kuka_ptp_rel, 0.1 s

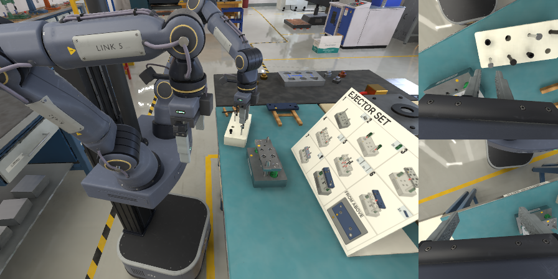R joints -18 -10 -1 103 -19 93 17, 302 -242 281, 0 0 -100, 0 100 0, 110. L joints 1 22 31 108 -32 67 29, 393 109 128, 1 0 -100, 27 96 0, 26. Torso joints 480. Base. Camera 433 -616 589, -19 76 -62, 97 22 -2

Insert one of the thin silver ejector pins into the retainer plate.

L: PTP_REL {A1 0.09, A2 0.01, A3 -0.08, A4 0.09, A5 -0.05, A6 -0.15, A7 -0.08}
